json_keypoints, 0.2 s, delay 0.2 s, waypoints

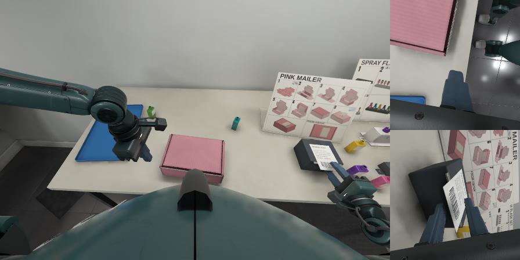R 352 -501 80, 96 -11 -26, 26 -3 97, 30. L 341 147 182, -2 -14 -99, -99 15 0, 0. Base. Head 0 50. Camera 106 0 594, 64 0 -77, 0 -100 0
{"right": {"points": [236.6, -487.0, 111.7, 345.0, -499.9, 56.0, 358.1, -501.4, 104.6]}, "left": {"points": [343.5, 163.1, 301.1, 331.6, 148.2, 182.2, 351.3, 145.2, 182.3]}, "base": [0.0, 0.0, 0.000], "head": [0.000, 0.872]}

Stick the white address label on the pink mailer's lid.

{"right": {"points": [236.6, -486.9, 112.1, 348.9, -500.2, 70.8, 354.2, -500.8, 90.4]}, "left": {"points": [344.6, 162.0, 301.5, 332.0, 147.5, 182.6, 351.8, 144.6, 182.6]}, "base": [0.1, -0.5, 0.000], "head": [0.002, 0.872]}
